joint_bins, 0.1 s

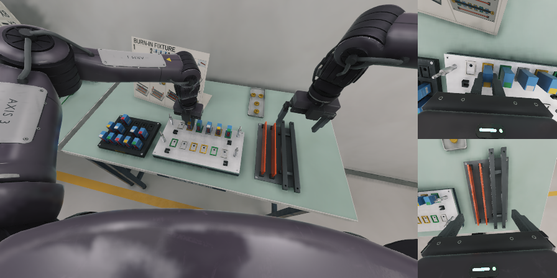R joints 136 48 -136 109 -72 24 152, 464 -275 201, 0 0 -100, -17 -99 0, 110. L joints 102 21 -118 84 -69 8 145, 548 120 76, 8 7 -99, -14 -99 -8, 19. Torso joints 757. Base. Camera 127 4 604, 54 4 -84, 7 -100 0

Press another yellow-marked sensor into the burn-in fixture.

128 128 128 128 128 128 128 255 128 129 128 129 128 127 129 0 128 128 128 128
